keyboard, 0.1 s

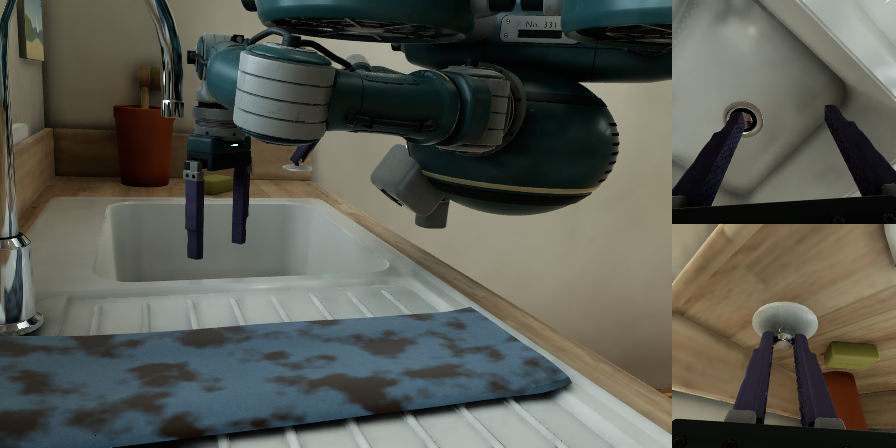R -71 149 1251, -50 84 24, -43 0 -90, 19. L -139 202 706, 0 100 0, -44 0 -90, 80. Camera 395, 2 23 97, 100 -7 0

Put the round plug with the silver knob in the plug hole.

R> a6 s23 q3 x19
